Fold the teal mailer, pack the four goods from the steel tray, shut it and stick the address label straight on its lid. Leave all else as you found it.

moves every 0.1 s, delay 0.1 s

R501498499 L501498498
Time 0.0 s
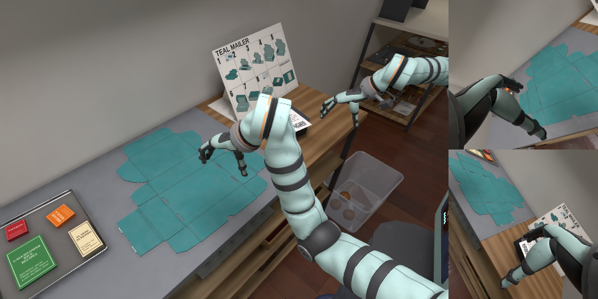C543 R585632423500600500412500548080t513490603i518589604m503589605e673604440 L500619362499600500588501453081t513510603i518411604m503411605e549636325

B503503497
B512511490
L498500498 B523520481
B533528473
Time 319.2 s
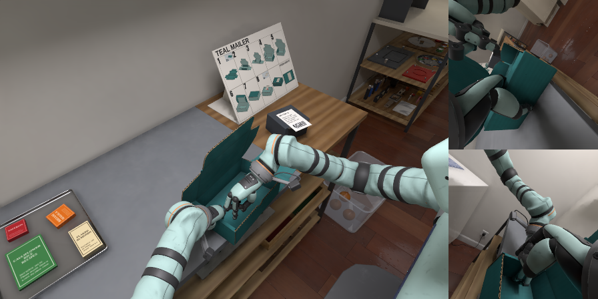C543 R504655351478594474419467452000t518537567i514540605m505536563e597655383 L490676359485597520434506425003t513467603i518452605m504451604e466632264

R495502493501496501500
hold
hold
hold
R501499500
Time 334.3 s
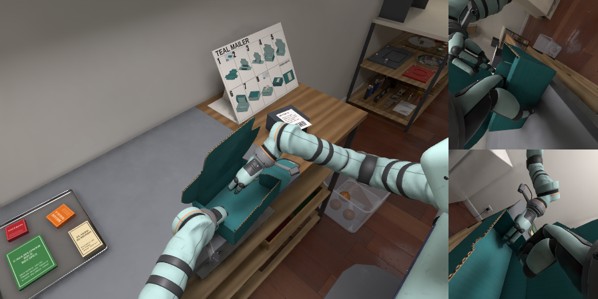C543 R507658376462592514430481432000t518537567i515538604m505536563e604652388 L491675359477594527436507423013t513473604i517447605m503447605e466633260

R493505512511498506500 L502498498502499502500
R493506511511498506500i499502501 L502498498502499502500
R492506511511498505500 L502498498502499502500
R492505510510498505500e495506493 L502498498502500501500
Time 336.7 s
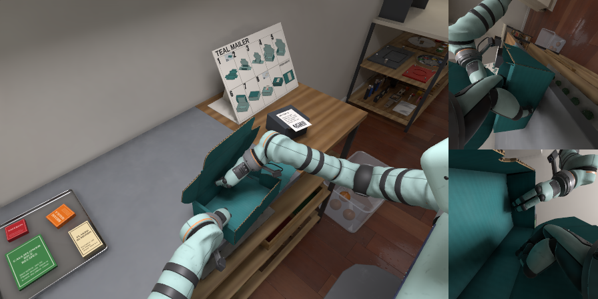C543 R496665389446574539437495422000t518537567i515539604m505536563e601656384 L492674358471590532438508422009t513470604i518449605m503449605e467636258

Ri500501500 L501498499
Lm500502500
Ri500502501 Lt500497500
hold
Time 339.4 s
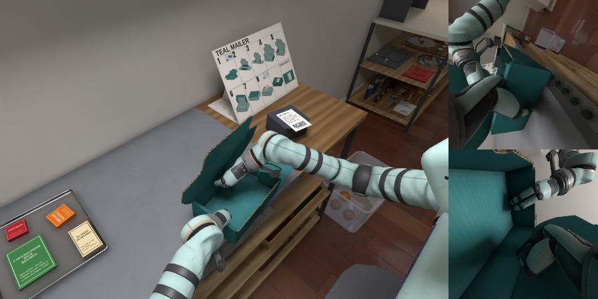C543 R494665387446574539437495422000t518537567i515540605m505536563e599656383 L492676358471590532438508422006t513469604i518451605m503450605e467636258

R493499489 Li499503499
R491498489
R491498489 Lt502495499
R494498493
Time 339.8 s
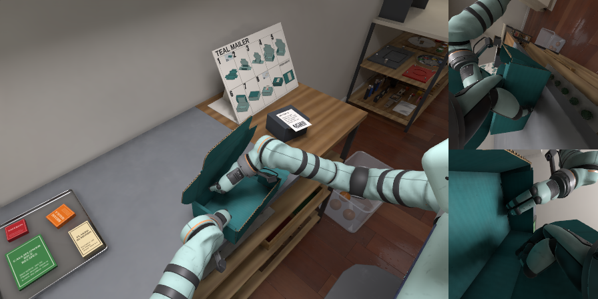C543 R491665382446574539437495422000t518537567i515540605m505536563e596656381 L492676358471590532438508422006t512469604i517451605m503451604e467637258

R498499498 L501502499
R500499501
R500499502
R499499502
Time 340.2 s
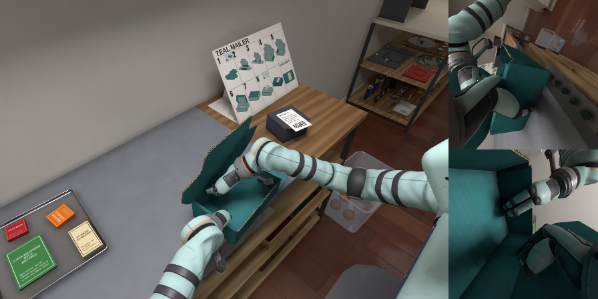C543 R490665382446574539437495422000t518537567i515540605m505536563e595656381 L492676358471590532438508422006t512469604i517451605m503451604e467637258

R499499502
hold
R500498500
Ri499499500
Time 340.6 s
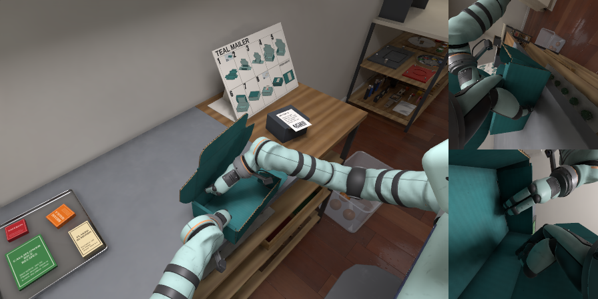C543 R489665382446574539437495422000t518537567i515541605m505536563e595656381 L492676358471590532438508422006t512469604i517451605m503451604e467637258

hold
hold
L500503499
L500506499
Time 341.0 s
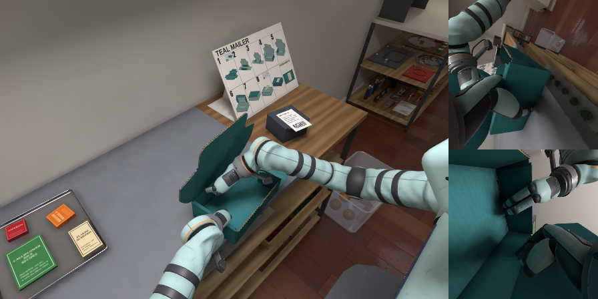C543 R489665382446574539437495422000t518537567i515539604m505536563e595656381 L492676358471590532438508422006t512469604i517451605m503451604e467637258

L501508499
L501509499
L500510499
L500510499
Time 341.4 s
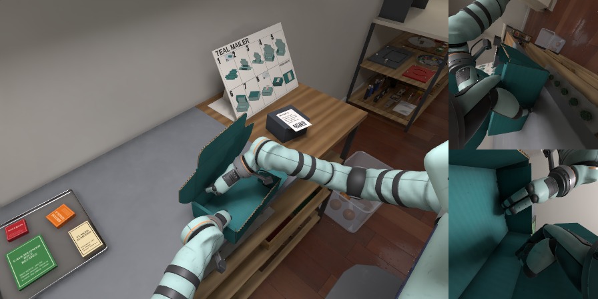C543 R489665382446574539437495422000t518537567i515539604m505536563e594656381 L492677358472590532438509422006t512470604i517451604m503451604e468637258

L500511499
hold
L499511499
L499512499
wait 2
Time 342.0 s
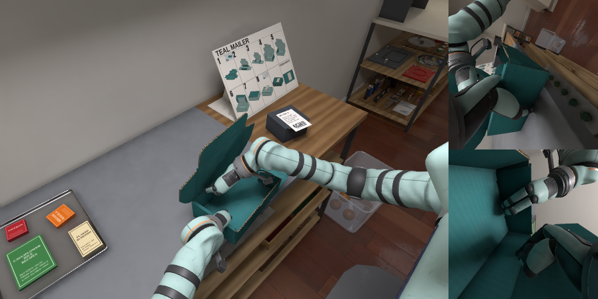C543 R489665382446574539437495422000t518537567i515539604m505536563e594656381 L493677358473591532438509422006t512470604i517452604m503451604e468637258

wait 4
R509496500498499501500e507504499
R518493499495498502500
R520492501493497501500
R519491506493498501500
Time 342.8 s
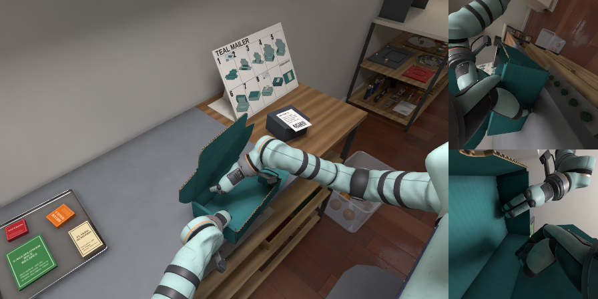C543 R494663382444575534439490422000t518537567i515539604m505536563e600657382 L493677358473591532438509422006t512470604i517452604m503451604e468637258

R520491511493498501500
R521490514493499501500
R522491518493499500500
R523491521492499500500
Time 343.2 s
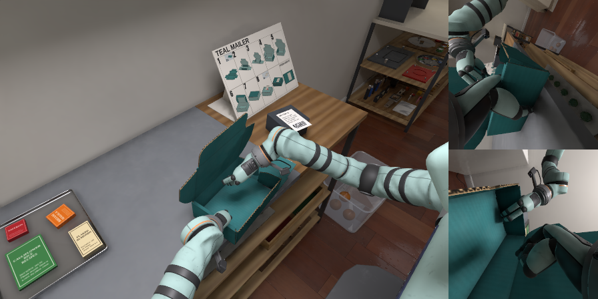C543 R503659386442577525441481422000t518537567i515539604m505536563e608655386 L493677358473591532438509422006t512470604i517452604m503451604e468637258

R523492524492499501500e518496507
R523494526492499501500
R522496528493499501500
R521498529494499500500
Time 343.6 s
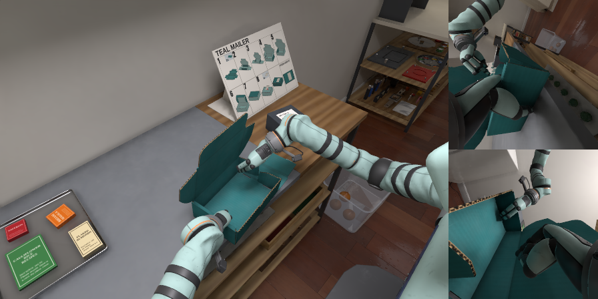C543 R514656397441579515442471424000t518537567i515539604m505536563e616653390 L493677358473591532438509422006t512471604i517452604m503451604e468637258

R520500529495499501500
R520501530497500501500
R518501527497500501500
R514502523497500501500
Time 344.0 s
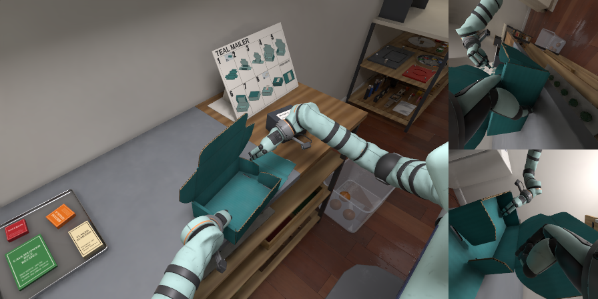C543 R523657410439579509443465425000t518537567i515539604m505536563e621651392 L493677358473591532438509422006t512471604i517452604m503451604e468637258

R508506517
R502510511499500500500
R498516506
R496520503
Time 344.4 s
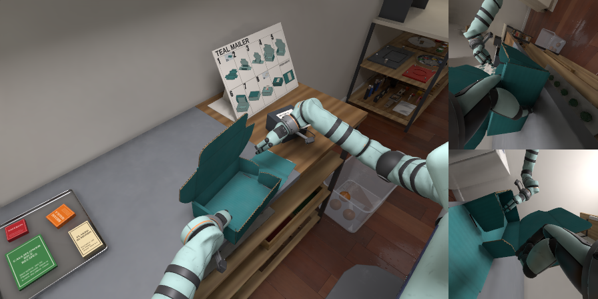C543 R526660416438578506444462426000t518537567i515539604m505536563e620651391 L493677358473591532438509422006t512471604i517452604m503451604e468637258

R497519499
R498516495
R499509489501501501500
R499502483
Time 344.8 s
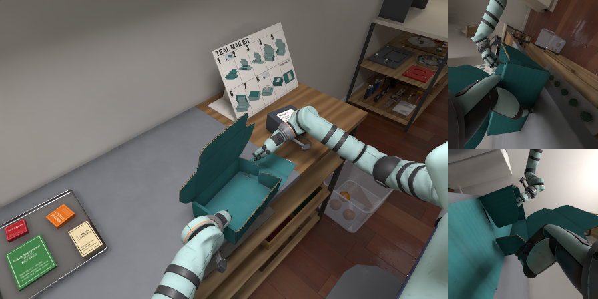C543 R525668415438578507444462426000t518537567i515539604m505536563e620655388 L493677358473591532438509422006t512471604i517452604m503451604e468637258

R496499481501501501500
R491499481501501502500
R488500483501500502500
R486500485502500502500
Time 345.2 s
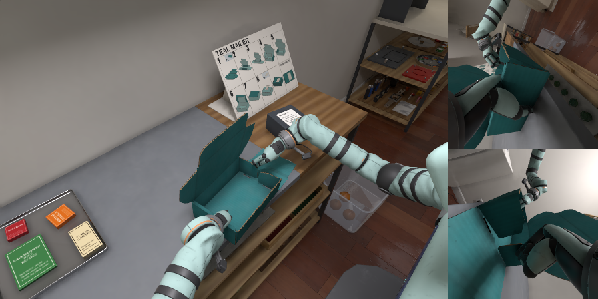C543 R522669407436577509444462426000t518537567i515539604m505536563e621658385 L493677358473591532438509422006t512471604i517452604m503451604e468637258

R484500488
R484500491501501501500i500502501e488506493
R485499494501501502500
R485499496501501502500
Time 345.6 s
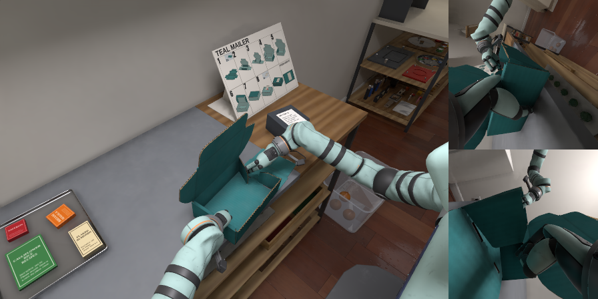C543 R516669403435575511444463426000t518537567i515539604m505536563e616661383 L493677358473591532438509422006t512471604i517452604m503452604e468637258

R486500497501501502500i499503501
R489499498501501501500
R494499499501501501500i499503501
hold
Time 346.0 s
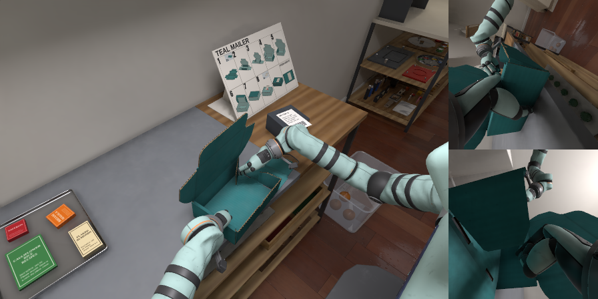C543 R511669402433573513444462426000t518537567i514540605m505536563e613661382 L493677358473591532438509422006t512471604i517452604m503452604e468637258

hold
R499499500
hold
R498500501
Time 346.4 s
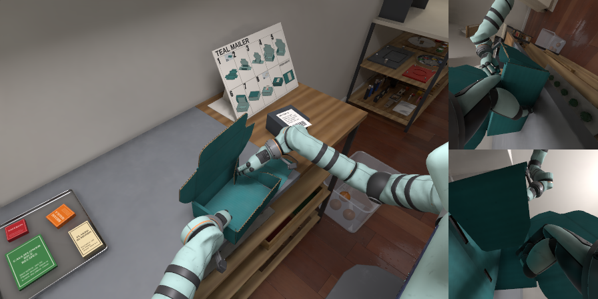C543 R510669402433573514444462426000t518537567i514541605m505536563e613661381 L493677358473591532438509422006t512471604i517452604m503452604e468637258

R498500501i500501500
hold
hold
R505491499499499499500i500499500 L499507499501498502500t502488496i501505499m501502500
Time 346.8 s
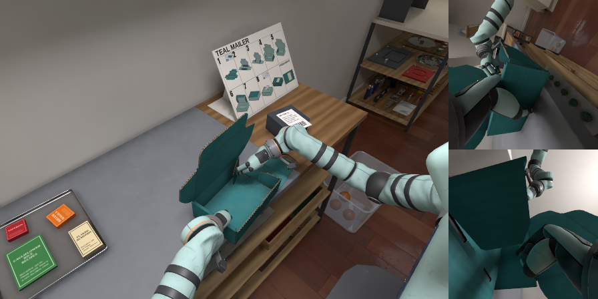C543 R510669402433573514444462426000t518537567i514541605m505536563e613661381 L493677358473591532438509422006t512471604i517452604m503452604e468637258

R511483498499499498500 L499502499501497502500t503481493i500509497m501504499
R514479498498499496500i500498500 L500498499501498501500t503479492i500511496m500505498
R517477498496499495500i499500500 L501495499m500506497
R520475499495499495500i500501500 L501494499i500512495
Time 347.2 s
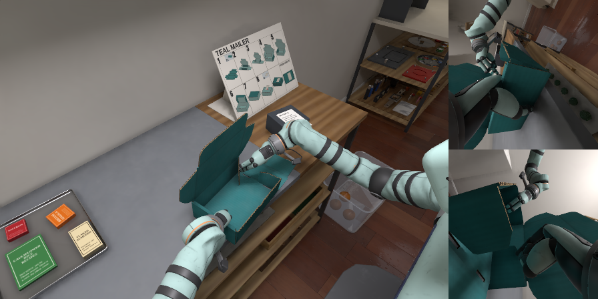C543 R515662401436576511443463427000t518537567i515540604m505536563e618657386 L492677358471591531441508420004t512469604i517452604m503451605e468638258

R523477500495498494500i500501500
R526484501494499494500
R528492502493502495500 L501499499
R531496501493503496500i500501501 L500499500500501500500
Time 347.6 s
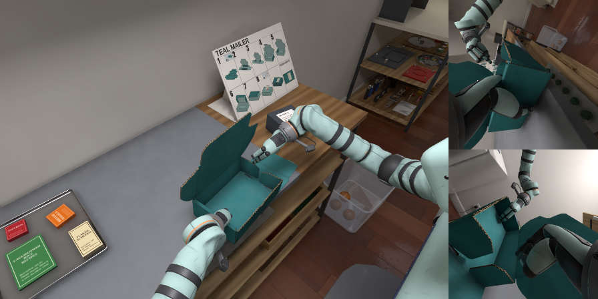C543 R525654402443582504440462429000t518537567i515538604m505536563e627651391 L493676358471590532440509420004t512469604i518453604m504451605e468637258

R534497500493504496500 L499499500500502500500
R537497501493504496500 L498499501500503500500
R539497501493504497500 L497499501500505500500
R538499501493504497500 L496499502500506500500
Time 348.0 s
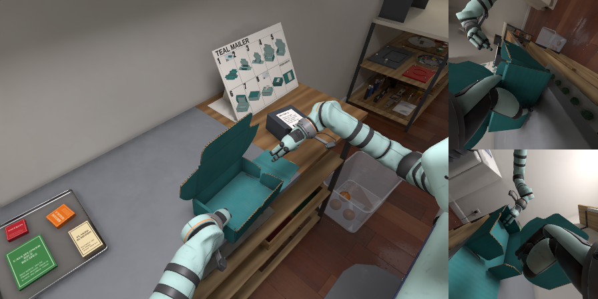C543 R541653403448585499434459438000t518537567i515539604m505536563e641649389 L492676359472590532437508422004t512469604i518453604m504451605e467636259

R537500501493505496500 L495499503500507500500
R537499504493505496500 L495499504500508500500
R537500506493504497500e525495490 L494499504500508500500
R537504509492501499500 L494499504501508500500
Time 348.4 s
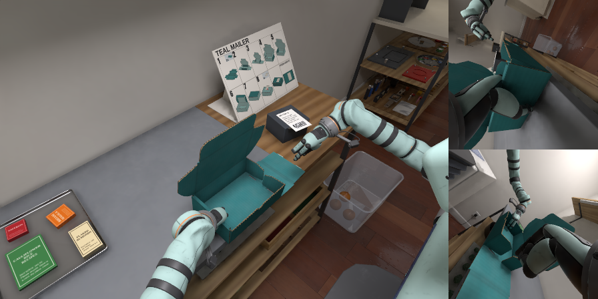C543 R557653404452587494427456447000t518537567i515540604m505536563e655646385 L490676361475590535429508430004t512469604i518453604m504451605e466633260

R537508511492499501500 L494499504501508500500
R537514512492499502500 L494498505500508500500
R537518512492498502500 L495498505500508500500
R533521511492498502500 L496499504501507500500
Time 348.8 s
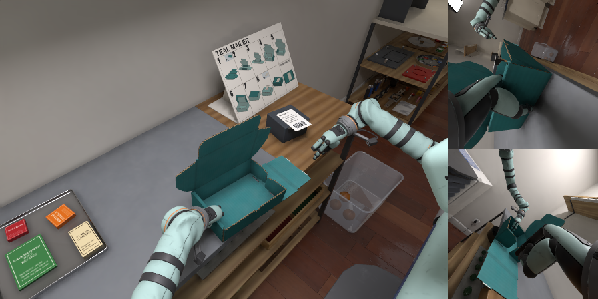C543 R574658409450585483428449453000t518537567i515540604m505536563e663646380 L487676363480590538421508439004t512469604i518453604m504451605e466632263

R527522510493499502500 L497499502501505500500
R520524507494499502500 L498499501500504500500
R512524504494499502500
R507524502495499502500
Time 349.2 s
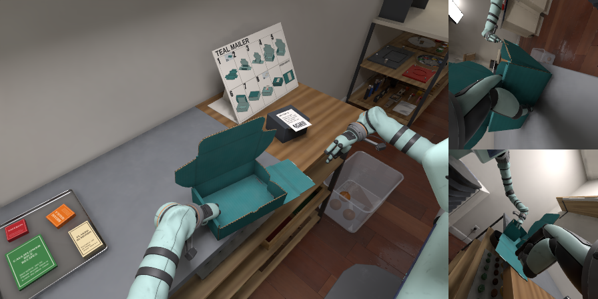C543 R584668413448581473431441457000t518537567i515540604m505536563e663648378 L486676365483590540417508445004t512469604i519453604m504451605e467632265

R505525501497499503500
R504526501497500503500e485518495
R503527500497500502500
R501526499498500502500
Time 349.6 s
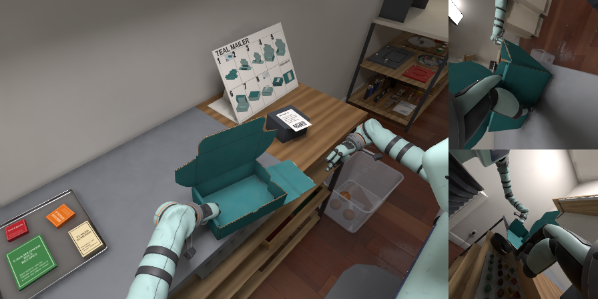C543 R586680414444576468435435461000t518537567i515540604m505536563e657655376 L486676365483590540417508445004t512469604i519453604m504451605e467633265

R501523499498500502500
R500513499
hold
R500499498
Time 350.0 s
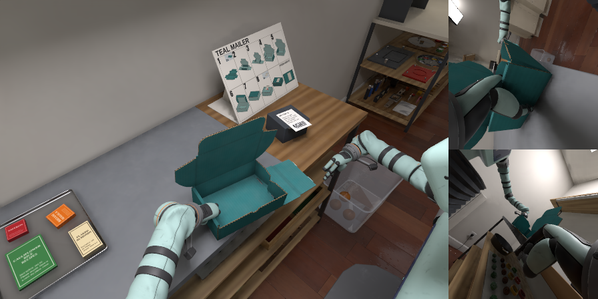C543 R586688414442574466436433462000t518537567i515540604m505536563e654657376 L486676365483590540417508445004t512469604i519453604m504451605e467632265

hold
hold
hold
R501497499
L499499498t504481492i498512495m500507497
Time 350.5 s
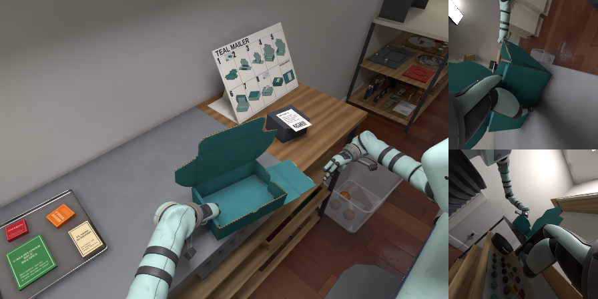C543 R586688414442574466436433462000t518537567i515540604m505536563e654657376 L486676365483590540417508445004t512469604i519453604m504451605e467632265

hold
hold
L500498499
hold
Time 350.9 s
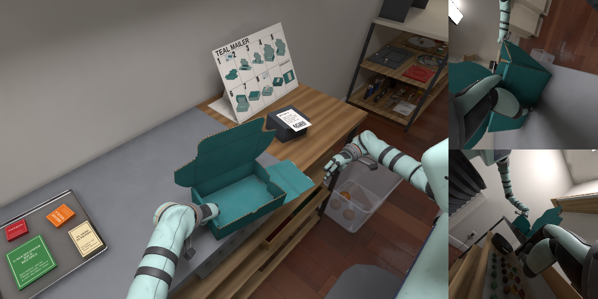C543 R587688414442574466436433462000t518537567i515540604m505536563e654657376 L485676365483590540417508445004t512469604i517453604m503451605e467633265

Rt500500502i499503501
Rt499499513i499515503m500501509
Rt497485531i500530503m499508526
Rt496462535i502537501m498532540
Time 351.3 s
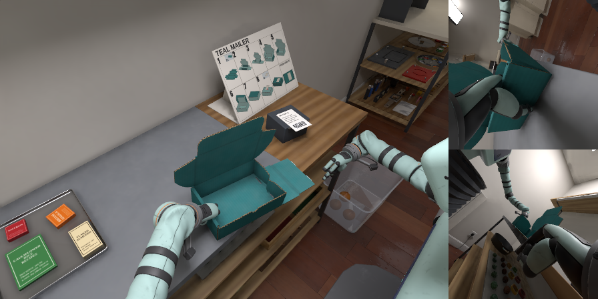C543 R587688414442574466436433462000t517536581i514553607m505537573e654657376 L485676365483590540417508445004t512469604i517453604m503452605e467632265

Rt496457523i503533498m499550532
Rt498466506i503522496m499545516
Rt499483498i502511497m500523502
Rt500492498m500510499
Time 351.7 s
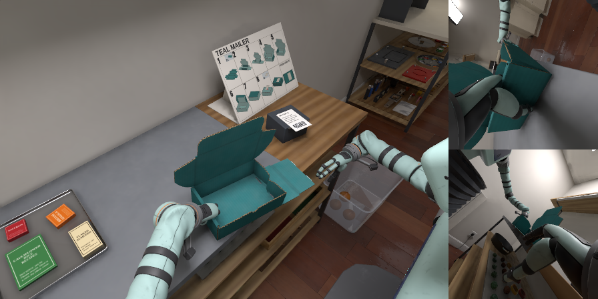C543 R587688414442574466436433462080t513493604i517586605m503586606e654657376 L485676365483590540417508445004t512469604i517453604m503452605e467632265

hold
Rm500503500
hold
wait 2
R496501496500501500500t500508501i500497500m500496500 L501500498
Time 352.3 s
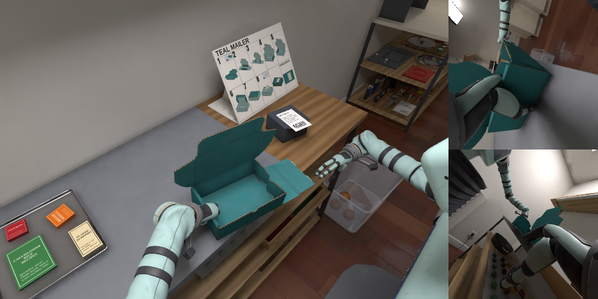C543 R587688414442574466436433462080t513489603i517587605m503590605e654657376 L485676365483590540417508445004t512469604i517453604m503452605e467632265

R491504494t500514501i500491500m500491500 L501502498
R490505492500502500500t500508501i500489500m500488500 L500503498
R490504492t500506500m500489500 L500503499
R487502491t500504500i501499499m500495500 L500504499
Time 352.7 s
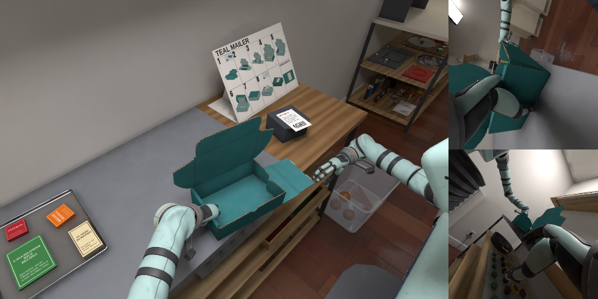C543 R583690411442574467435433464064t513500604i517576605m503578605e653660373 L486677365483590539417508445004t512469604i517453604m503452604e467633265

R484500491t500503500i501500500m500499500 L500506498
R490499495t500510500i500494500m500498500 Lt503481492
R496498497t500501500i500499500
R496496497500500501500
